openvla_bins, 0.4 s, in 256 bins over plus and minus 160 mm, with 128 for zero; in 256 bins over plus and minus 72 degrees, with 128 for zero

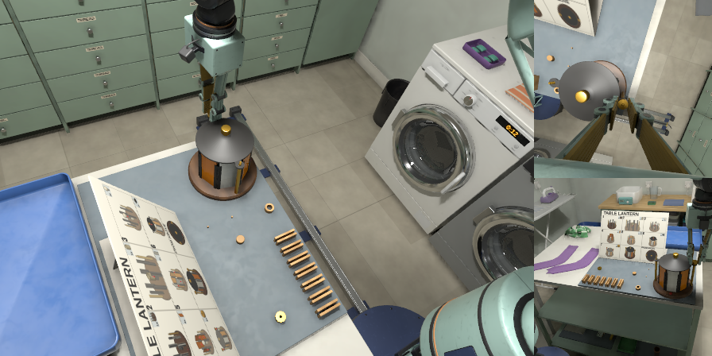R -145 -183 929, -15 56 82, -59 -71 38, 24. Camera 1686, 15 -56 -82

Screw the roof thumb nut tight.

128 128 127 122 149 160 26
